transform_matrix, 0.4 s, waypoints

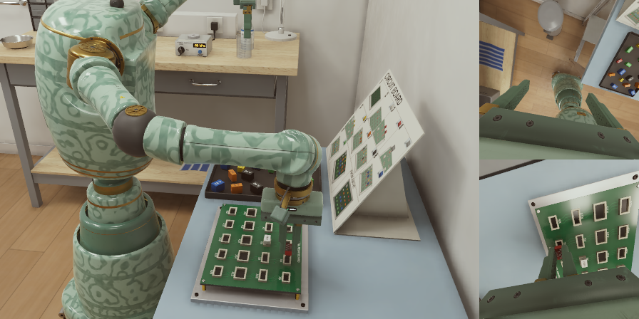R 530 -547 70, 0 1 -100, -100 9 0, 12. L 427 211 317, 0 0 -100, 0 -100 0, 110. Base. Camera 461 -1265 654, -3 88 -48, 100 4 0
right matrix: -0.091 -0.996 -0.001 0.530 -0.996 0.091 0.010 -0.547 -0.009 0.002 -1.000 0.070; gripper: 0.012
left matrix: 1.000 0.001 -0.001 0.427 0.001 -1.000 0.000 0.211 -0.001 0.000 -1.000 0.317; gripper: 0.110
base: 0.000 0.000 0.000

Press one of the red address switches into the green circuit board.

right matrix: -0.090 -0.996 -0.002 0.529 -0.996 0.090 0.007 -0.548 -0.007 0.003 -1.000 0.067; gripper: 0.000
left matrix: 1.000 0.001 0.000 0.428 0.001 -1.000 0.000 0.211 0.000 0.000 -1.000 0.317
